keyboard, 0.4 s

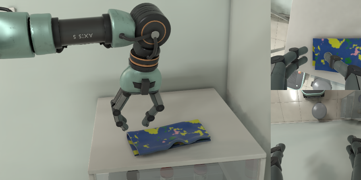R 259 -8 6, 0 100 0, -6 0 100, 126, tips 0 -75 146, 12 74 147, -12 74 147. L -24 333 625, -18 97 18, 97 14 22, 34, tips 0 26 146, 12 -25 147, -12 -25 147. Camera 1277, -3 38 93, 100 7 0

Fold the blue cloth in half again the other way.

R> a1 L> f34 s9 i1 q1 l7 x1
